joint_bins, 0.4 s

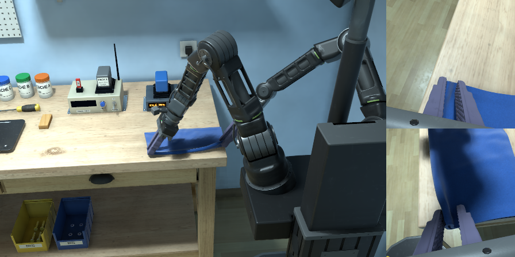R joints -23 48 24 112 -13 16 -44, 339 255 29, -6 58 -81, 100 9 0, 23. L joints -2 8 -39 131 -76 39 122, 313 543 28, -5 53 -85, 100 9 0, 17. Torso joints 549. Camera -946 477 994, 82 -6 -57, -8 -100 -1

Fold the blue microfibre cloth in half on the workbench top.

128 128 128 128 128 128 128 84 128 128 128 128 128 128 128 83 128
